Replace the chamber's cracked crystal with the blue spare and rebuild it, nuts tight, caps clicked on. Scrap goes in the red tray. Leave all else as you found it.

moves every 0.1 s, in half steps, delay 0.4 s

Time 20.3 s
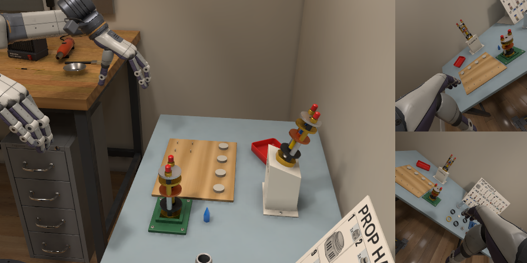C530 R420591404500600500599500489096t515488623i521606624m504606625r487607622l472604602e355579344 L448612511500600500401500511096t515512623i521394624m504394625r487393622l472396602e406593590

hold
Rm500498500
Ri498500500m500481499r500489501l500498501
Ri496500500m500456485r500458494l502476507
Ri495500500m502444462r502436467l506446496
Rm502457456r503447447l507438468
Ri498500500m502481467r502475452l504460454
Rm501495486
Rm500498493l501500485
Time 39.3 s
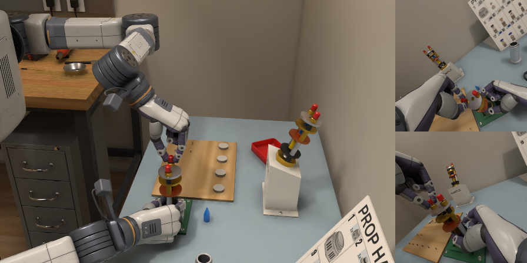C530 R483653437515536592599488488007t522531624i517562625m506544567r490541560l478540555e379640356 L484626443503600500401503511000t515465624i516445625m506455562r490457556l478458551e460585530

Rt494507498i499493498m500500497r500500497l500501498 L504500500t503482494i503518493
Rt494510498i499490498 Lt503481493
Rt495513496i500487496r500500497l500500498 L504498498
Rm500500497r500501497l500501498 L504496498
Rt495509498i500491497m500500497l500501498 L504492498
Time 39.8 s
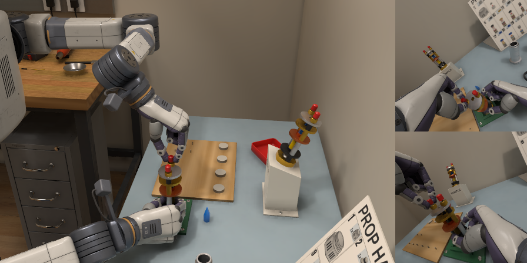C530 R483653437515536592599488489007t522531623i517563624m506544570r490541562l479539556e379641356 L484626443503600500401503511000t515465624i516445625m506455562r490457556l478458550e460585530

Rt494506499i499494498r500501498l500501498 L504490498
Rt494504499i499496499m500501498l500501498 L504490498
Rt494502500i499498500m500501500r499501500l501500500
Rt494501500i499499500m500500501r499500501
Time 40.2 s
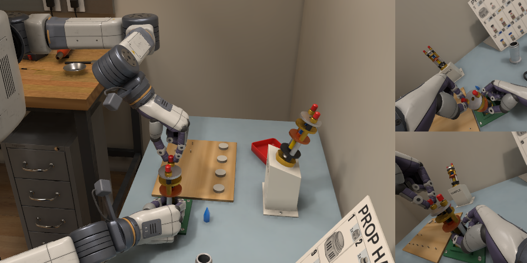C530 R483653437515536592599488488006t522532623i517562625m506544566r490541558l478540553e379641356 L484626443503600500401503511000t515465624i516444626m506455562r490457556l478458550e460585530

Rt493500500m500499503r500500503l501499503
Rt493499500i498500500m500499504r500499503
Rm500500504r500499503l500499503
Rt493499500m500500504r500499503l500499502
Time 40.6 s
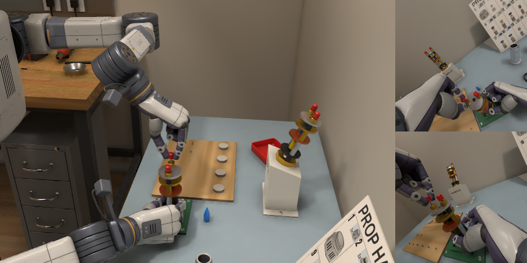C530 R483653437515536592599488488007t522532624i517563625m506545564r490542557l479541552e379641356 L483624443503600500401503511000t515464624i516444626m506455562r490457556l478458550e460584530

Rt493498500i498501500l500499502 L504504500
Rm500500502r500500502 L504506500
Rl501500502
Rt493500500i498499500m500500501r500500501
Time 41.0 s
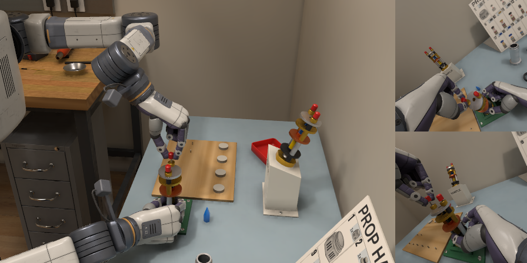C530 R483653437515536592599488488007t522531624i517563625m506544569r490541561l479540555e379641356 L483624443503600500401503511000t515464624i516444626m506455562r490457556l478458550e460584530

Rt494505499i499495499m500500499r500500499l501500500
Rt494508498i499491498m500500497r500500497l500500498
Ri499492498 Lt502483494
Rt494505499i499494499m500500497r500500497l501500498 L506496499501502502500t502485495i503517493
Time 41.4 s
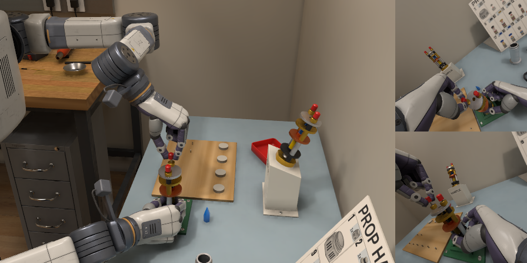C530 R483653437515536592599488489007t522531623i517563625m506544571r490541563l478539557e379641356 L483625443503600500401503511000t515464624i516444626m506455562r490457556l478458550e460584530

Rt494503499i499496499m500500497r500500497l501501498 L506490499i503516493
Rt494502500i499498500r500501498 L504478500t502486496i503515494
Rt494501500i499499500m500500499r500501499l500501499 L501472502
Rt493500500i498500500m500500502r500501501l500500501 L500474509t502486496i502514495
Rt493499500m500500503r500500502 L498484519
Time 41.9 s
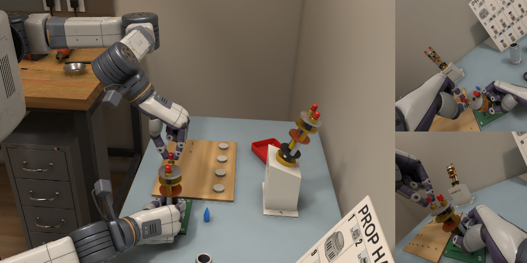C530 R483653437515536592599488488007t522531624i517562625m507544568r490541560l479539555e379641356 L484624443502600500401502512000t515465624i516444626m506455562r490457556l478458550e460583530

Ri498500500m500500503r500499503l500499502 L497504533t502487496i501513495e499494534
Ri498501500m500500503r500499503l500499502 L493522539
L490544547
Rt493499500m500500502r500500502l500500502 L490560550
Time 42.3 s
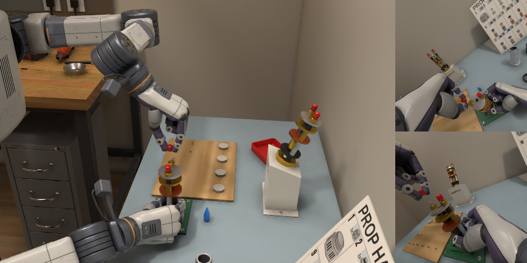C530 R483653437515536592599488488007t522531624i517562625m507544567r490542559l479540554e379641356 L483619445502600500401502512000t515465624i516444626m506455562r490457556l478458550e460581532

Rm500500502 L490580550
L491592545
Rt493500500i498500500 L493596535e492548538
Rt493501500i498498500m500500499r500500499l501500499 L496592527e492542529
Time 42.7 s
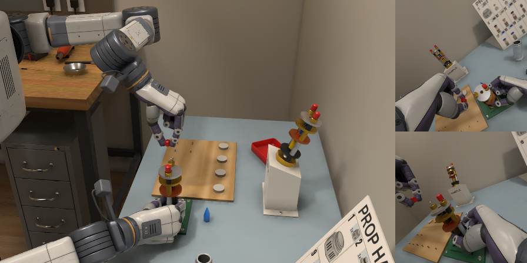C530 R483653437515536592599488489007t522531624i517563625m507544570r490540563l478539557e379641356 L481624453502600500401502512000t515465624i516444626m506455562r490457556l478458550e460584541

Rt494502500m500500497r500500498l501500498 L498582514e494536519
Ri499497500 L501570506
Rt494501500i499499500r499501498l500501498 L505552502
Rt493500500i498499500 L504538500
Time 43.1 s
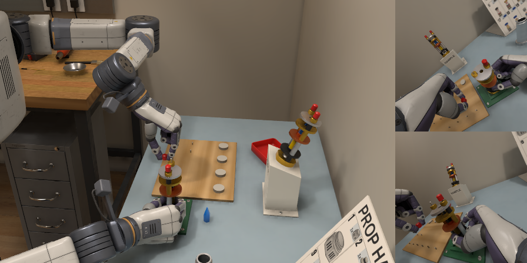C530 R483653437515536592599488489007t522531623i517563625m507544572r490541564l478539558e379640356 L478641462502600500401502512000t515465624i516444626m506455562r490457556l478458550e458594549

Ri498500500l500501500 L504524500
Rt493499500i498501500m500500501r500500501l500499501 L502516499
Rr500499502 L504510498
Rm500500502l501499502
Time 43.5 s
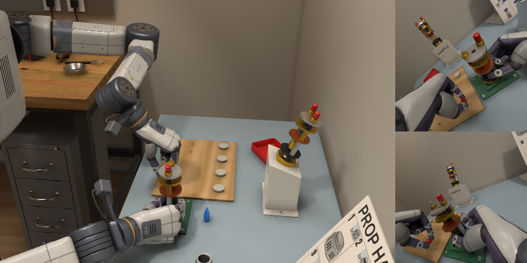C530 R483653437515536592599488488007t522531624i517562625m507544569r490541562l479540556e379641356 L478652463502600500401502512000t515465624i516444626m506455562r490457556l478458550e458599550

Rr500500502
Ri498501500m500500502
Rr500500501l500500501
hold
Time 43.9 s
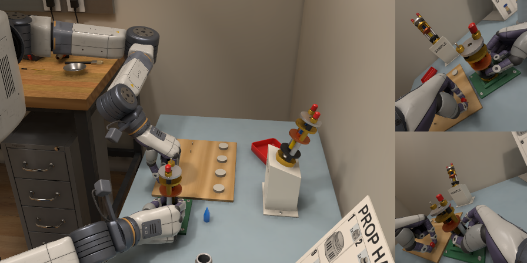C530 R483653437515536592599488489007t522531624i517563625m507544570r490541562l478539556e379641356 L478656463502600500401502512000t515465624i516444626m506455562r490457556l478458550e457601549

hold
Ri498500500
Rt493500500i498499500
Rm500500499r500500499l500500499 L504504500
L504506500
Rt493499500 L503510501
Ri498500500 L503512501
Rl501500500 L504514498
L504514498
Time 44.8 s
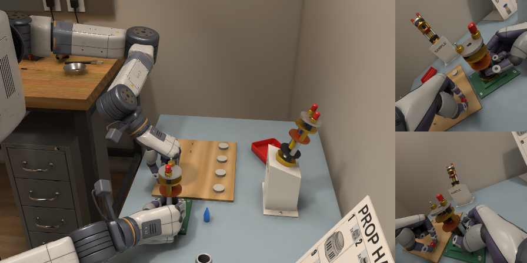C530 R483653437515536592599488489007t522531624i517563625m507544572r490540564l478539558e379641356 L478656463502600500401502512000t515465624i516444626m506455562r490457556l478458550e457601549

Ri498501500m500500501r500500501
Ri498500500 L504506500
hold
Rt494502500i499497500m500500499r500500499
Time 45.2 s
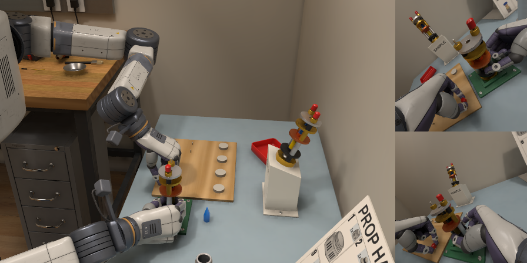C530 R483653437515536592599488488007t522531624i517563625m507544571r490540563l479539557e379641356 L478658463502600500401502512000t515465624i516444626m506455562r490457556l478458550e457602549

Rt494503499i499496499m500500497r500501497l500501498
Rt494503500r500500497 Lt501494498i501507498
Rt493502500i498498499m500500497r500501497 Lt500499500i500501500
Rt493501500i498499500r500500499 Lt500502500i500498500
Rt493500500m499500500 Lt500504500i500496500
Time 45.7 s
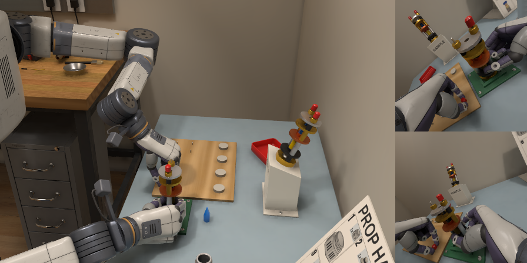C530 R483653437515536592599488488007t522531624i517563625m507544571r490540563l479539557e379641356 L478658463502600500401502512000t515465625i516444626m506455562r490457556l478458550e457602550

Rt493499500i498499500m500500501r500500501 Lt500508500i499491499m500500502r500501502l500501501
Ri498500500m500500502r500500502l500499501 Lt500508499m500503504r500500504l501502505
Rt493499500m500500502 Lt500507500i499495500m500502508r500503505l500501504
Rm500500502r500500502l501499502 Lt500505500m500501504r500502507l501502504
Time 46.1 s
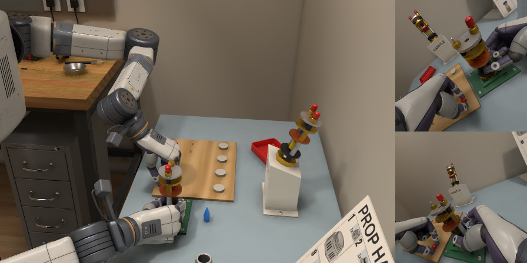C530 R483653437515536592599488489007t522532624i517563625m507544568r490541561l478540555e379641356 L478658463502600500401502512003t515466625i516442626m506455562r490457556l478458550e457602550

Rt493498500i498501500m500500502 L504500498t500501500m500500503l500501504
L504494498m500500502r500500504l501501504
Rr500500501l500500501 L504484498t499498500r500500502l501500503
Rt493500500i498499500 L502472499t500497500m500500502
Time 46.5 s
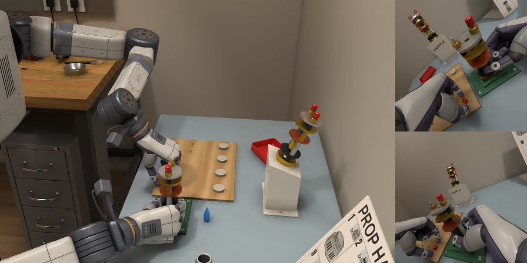C530 R483653437515536592599488489007t522531624i517563625m506543570r490541562l478539556e379641356 L478658463502600500401502512012t515473624i515435625m506457566r490458560l478460554e457602550

Rt494504499i499495499m500500499r500500499l500501499 L503462501m500500502r500500501l500500501e504474503
Rt494507499i499493499m500500497r500500497l501500497 L504458500m500500502e504472503
Rt494506499l501501497 L505452497m500500502e504468500
Rt494504499i499495499m500500497r500500497 L504446494m500500502
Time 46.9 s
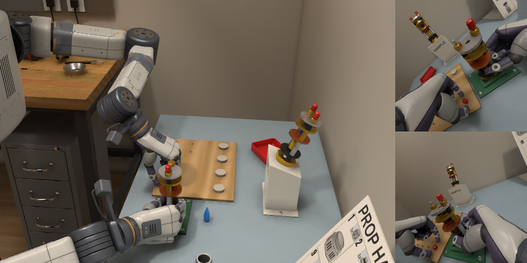C530 R483653437515536592599488488007t522531623i517563625m506543572r490541563l479539558e379641356 L478657463502600500401502512013t515474624i515434626m507457570r490460565l479461558e457602550

Rt494502499i499497499m500500497r500500497l500501498 L504430487
Rt493501500i498498499r500501498 L507418478m500499502
Rt493500500i498499500m500500499r500501500 L510408466
Ri498500500m500500502r500500502l500500501 L510408450e508446449
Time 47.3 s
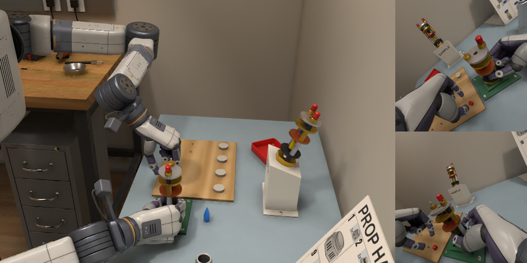C530 R483653437515536592599488488007t522531624i517562625m506543569r490541561l479540555e379641356 L478647463502600500401502512011t515472624i515435626m507457572r490460566l478461559e458595550

Rt493499500m500500503l500499502 L514416435e507446434
Rm500500503r500499502l500499503 L516428425e503452422
Ri498501500m500500502r500500502 L516450422e500468426
Rm500500502 L516472425e498484429
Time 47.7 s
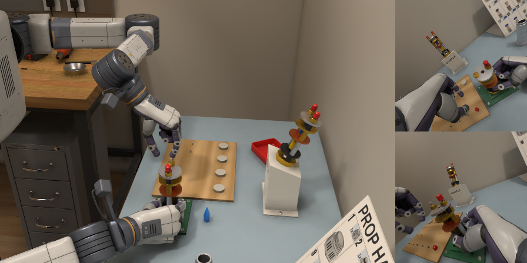C530 R483653437515536592599488488007t522531624i517562625m506544567r490542559l479540554e379641356 L478630458502600500401502512011t515472624i515435626m507457574r490460566l478461559e460586543

Rt493498500m500500502r500500502l500500501 L515496436498498501500e496494439
L514516448
Rl500500501 L511528465
Rt493501500i498499500 L508534480
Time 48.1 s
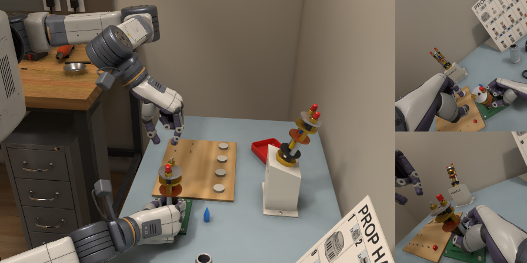C530 R483653437515536592599488489007t522531624i517563625m506543570r491541562l479539556e379640357 L481616444502600500401502512011t515472624i515435626m507456574r490460566l478461559e460579528

Rt494504500i499496499m500500498r499500498l501500499 L505530493
Rt494505499i499495499m500500497r499500497l501501498 L504524495
Rt494504499i499496499m500500497 L504514498
Rt494502499i499497499m500500497r500500497l500500498 L504510500
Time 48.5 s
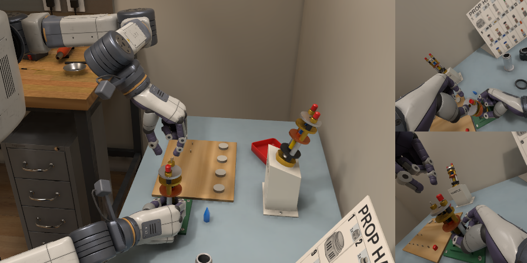C530 R483653437515536592599488488007t522531623i517563625m506543572r491541564l478539557e379641356 L482619435502600500401502511011t515472624i515435626m507456574r490460566l478461559e459580521

Rt493501500i498498500r500501498l500500498 L504506500
Rt493500500i498499500m500501500r500501500l500500499
Rm500500501r500500501l500500501
Rt493499500i498500500m500500502r500500502
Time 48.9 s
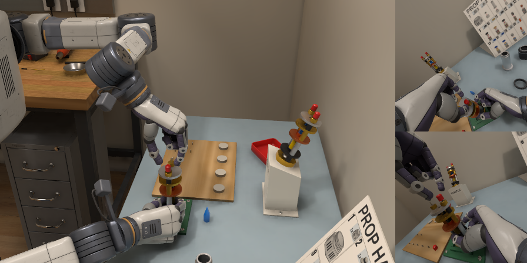C530 R483653437515536592599488489007t522531624i517563625m507543569r490541561l479540556e379641356 L482622434502600499401502511011t515472624i515435626m507456574r490460566l478461559e459582521

Rm500500502r500499502l501500502
Ri498501500m500500503
Rr500500502l501500502 L504508498
L504514498
Rm500500501 L504518498
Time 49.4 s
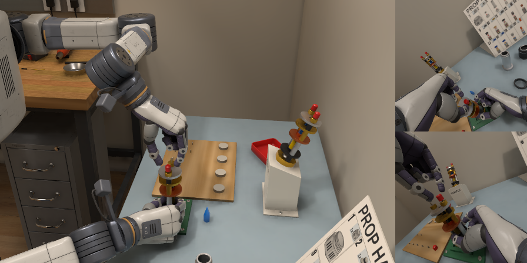C530 R483653437515536592599488488007t522531624i517563625m507544569r490541562l479540556e379641356 L482623434502600499401502511011t515472624i515435626m507456574r490460566l478461559e459582520

L504518500
Ri498500500 L504516500
hold
L505506497
hold
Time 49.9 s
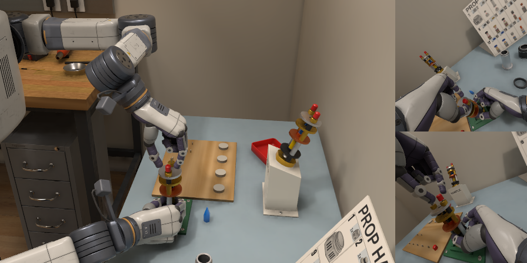C530 R483653437515536592599488488007t522531624i517563625m507544572r490541564l479540558e379641356 L482625434502600499401502511011t515472624i515435626m507456574r490460566l478461559e459584521

Rt493500500i498499500m500500499 Lt500496501i501507500
Rr500500499l500500499
Lt500496500i501507499
Ri498500500 Lt500494500i501507500
Rt493499500 Lt500494500
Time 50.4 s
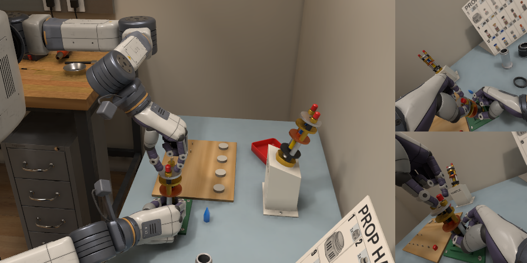C530 R483653437515536592599488488007t522531624i517563625m507544572r490541564l479540558e379641356 L482626434502600499401502511011t515472624i515435626m507456574r490460566l478461559e459584520

Lt500495500i500500499
Ri498501500m500500501r500500501l500500501 Lt500496499i501506498
L504504500t500492497i501511496m500500498r500500498l501500499
Ri498500500 Lt501487495i502515495m500500497r500500497l501500497
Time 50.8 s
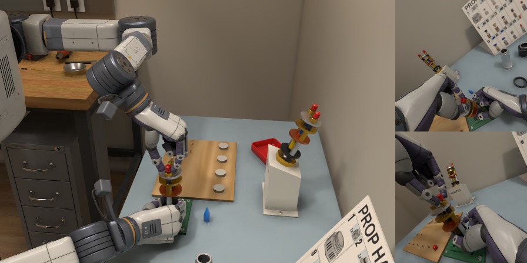C530 R483653437515536592599488488007t522531624i517563625m507544571r490541563l479540557e379641356 L482626434502600499401502511002t515466625i516442626m507456574r490460566l478461559e459584520

Rt494503500i499497500m500500499r500500499l501500499 Li502515494
Rt494505499i499494499m500500497r500500497l501500498 Lt501486495i503515495m500500497r500500497
Rt494506499 Lm500500497r500500497l501499497
Rt494504499i499496499m500500497r500500497l500500498 Lm500500497
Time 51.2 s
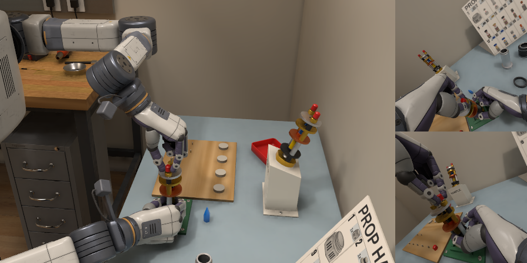C530 R483653437515536592599488488007t522531623i517563625m507544572r490541564l478540558e379641356 L482626434502600499401502511000t515465625i516444626m507456572r490460564l479461558e459584521

Rt494502499i499498499m500500497l500500498 Lm500500497r500500497
Rt493501500m500500498r500501499 Lm500500497r500499497l500500498
Rt493500500i498499500m500500501l501500500
Ri498500500r500500501l500500501 Li501515494m500500497r500499497l500500498
Ri498499500m500500502r500500502l500500502
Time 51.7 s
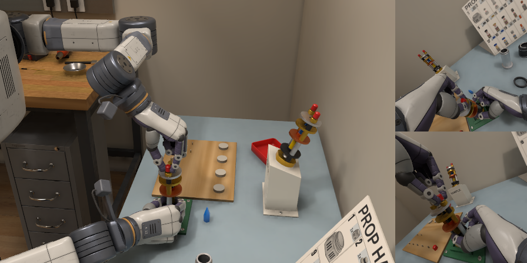C530 R483653437515536592599488488007t522531624i517562625m507544568r490541560l479540555e379641356 L482626434502600499401502511000t515465624i517444626m507456569r490460561l479460554e459584521

Rt493499500i498500500m500500502 L504500498
Rr500500502 Lm500499498r499499499l500499499
Rm500500502l501500501
Rt493499500i498501500
Rm500500502r500499501l500500501
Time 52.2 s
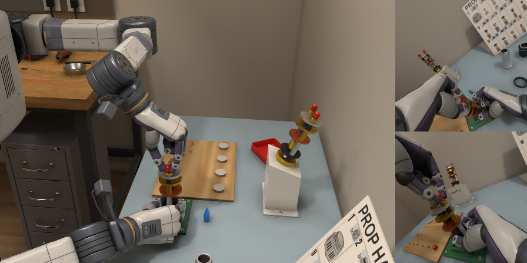C530 R483653437515536592599488489007t522531624i517563625m507544569r490541562l478540556e379641356 L483626434502600499401502511000t515465624i516445626m507456565r490459557l479460552e459584521

Lt503483494i503517493r500499499l500499500
Rt493501500i498498500 Lt503481493i504519492
Rt494505499i499494499m500500498r500501498l500500499 Lt503480493i504520492
Rt494507498i499492498m500500497r500500497l501501498 L502496499
Rt494505499i499494499m500500497 L504494500t504481493
R500526500t494503499i499496499m500500497r500500497l501501498 L505492502
Rt493501500i498497499m500500497l500500498 L506494504t501487495
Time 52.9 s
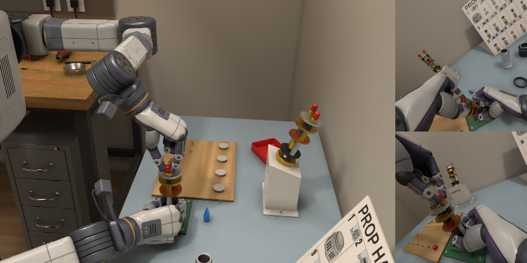C530 R483653437515536592599488488007t522531624i517563625m507543572r490540563l478540557e379641356 L482626434502600499401502511000t515464624i522446626m507455563r490457556l478458551e459584520

Rt493500500i498498499m500500498r499501499l500500499
Rt493499500i498499499m500500501r499501501l500499501
Ri498499500m500500502r500500502 Lt503485494i503514493
Ri498500500m500500503r500500503l500499502 Lt503485494
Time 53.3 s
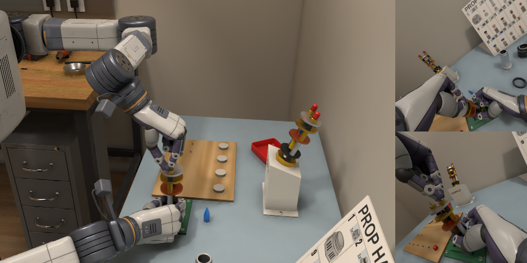C530 R483653437515536592599488488007t522532623i517563625m507544568r490541560l479541555e379641357 L482625433502600499401502511000t515459623i517451624m507455563r490457556l478458551e459583520

Rt493501500i499497500
Rt493503500i499495499m500500499r500500499l501500500 L507502501t502488496i502512495
Rt493502500i499496499r500501498l501501498 L505502497t502490497i502510496
Rt493501500i498497499 L504502494t502492497i501508497
Rt493500500i498498500 L501502493t502493497i501507497
Rt493499500i498499500m500500501r500500501l500499501 Lt502493498i501507498
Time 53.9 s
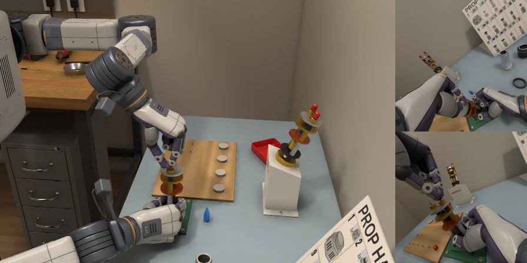C530 R483653437515536592599488489007t522532623i517563625m507544570r490541562l478540556e379641356 L482624433502600499401502511000t514459623i517451624m507455563r490457556l478458551e459583520

Ri498500500m500500502r500499502l500499502 L504504500t502494498i501506498
Rt493499500
Rm500500502r500499502l500500502 Lt502494498i501505498
Rt493499500i498501500m500500502
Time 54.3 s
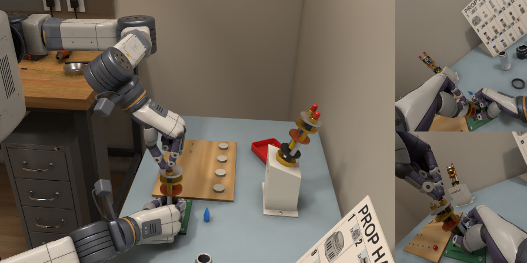C530 R483653437515536592599488489007t522531624i517563625m507544568r490542560l479541554e379641356 L481624432502600499401502511000t514460623i517450624m507455563r490457556l478458551e459583519

Rr500500502 Lr500500501
L504502500
Rm500500501l501500501 Lm500500501
hold
Lt502495498i501504498
Ll501500501
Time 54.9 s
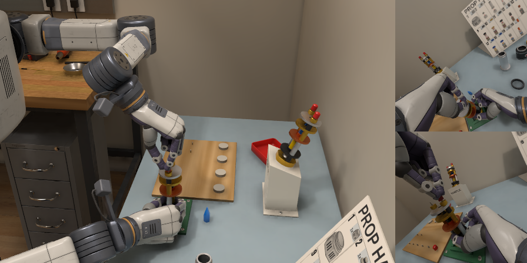C530 R483653437515536592599488488007t522531624i517563625m507543571r490541564l478540557e379641356 L481624432502600499401502511000t514461624i517451625m507455563r490457557l478458551e459583519

Ri498500500 Lt501497499i500502499
Rt494503500i499497500m500500499r500500499l500500499 L504506498t501499500i500501500m500501501r500501501l501501502
Rm500500497r500500497l500500498 L505506497m500501502r500501502
Rt494502500 L504508495t501499501i500498501m499501510r500502509l500503508
Rt493501500i498498500m500500497l500500498 L504508495
Rt493500500i498499500m500500499 Lt500498500r500501506
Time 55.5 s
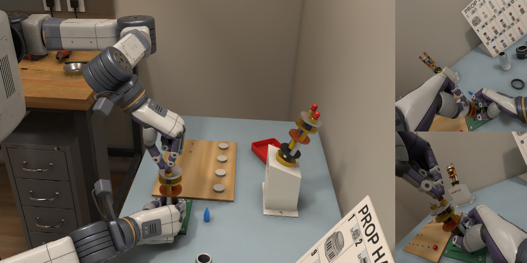C530 R483653437515536592599488488007t522531624i517563625m507543572r490541564l479540558e379641356 L481624432502600499401502511000t514461623i517450625m507455564r490457557l478458552e459583518

Ri498500500 Lt500498500
Rt493499500m500500501r500500501l500500501 Lt500497498i500505498m501500500r500500499l501499499
Ri498501500m500500502 Lt501494498i501508497m501500497r500500497l501500497
Rr500500502l500500502 Ll501499497
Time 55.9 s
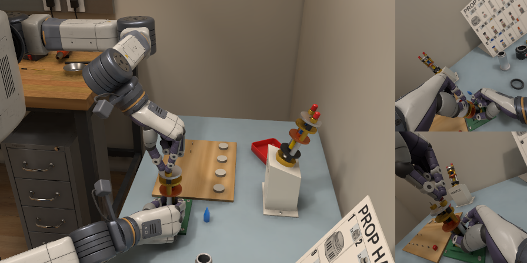C530 R483653437515536592599488488007t522531624i517562625m507543569r490541561l479540556e379641356 L481624431502600500401502511000t515461624i517448626m506457573r490460565l478461559e459584518

Rm500500502 Lt501495499i500505499m500500497r500500497
L506498499m500500497r500500497l500500497
Rt493498500i498501500m500500502r500500501 L506494499t501494498i500506498m500500497l500500498
Rl501500501 L504492500t501496499i501504499m500500497r500499497l500500498
L504494498t501495499i501505499l500499499
